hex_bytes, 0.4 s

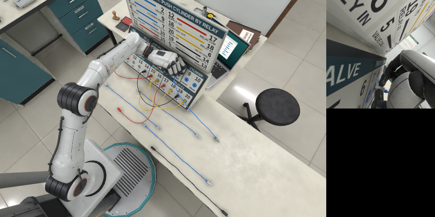R 51 721 470, 43 81 -39, 81 -54 -22, 2, tips 26 50 155, 26 81 158, 9 64 89, -14 62 79, -31 59 72. Base. Camera 892, -4 93 36, 100 5 0

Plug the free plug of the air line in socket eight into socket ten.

800800800800800800F0E7F37E37F27F18437EF8007D68C68037CF88B7FB7DD860800800800
